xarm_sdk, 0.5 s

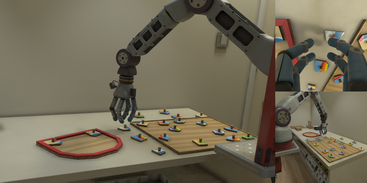R 835 301 61, 0 1 -100, 32 -95 -1, 28, tips 18 -22 146, 18 22 147, -18 21 147, -18 -22 147. Camera -451 1001 478, 84 -50 -20, -49 -87 9
arm.set_servo_cartesian([834.5, 300.6, 61.3, -179.6, -0.3, 18.5])
arm.set_gripper_position(191)
arm.move_thumb(18.4, -22.0, 146.4)
arm.move_index(18.4, 22.3, 146.7)
arm.move_middle(-18.4, 21.5, 146.6)
arm.move_ring(-18.4, -21.6, 146.6)

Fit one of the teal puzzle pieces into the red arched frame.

arm.set_servo_cartesian([845.6, 266.0, 52.6, -180.1, -0.1, 19.1])
arm.set_gripper_position(194)
arm.move_thumb(18.4, -22.2, 146.4)
arm.move_index(18.4, 22.2, 146.8)
arm.move_middle(-18.4, 21.3, 146.2)
arm.move_ring(-18.4, -21.4, 146.2)
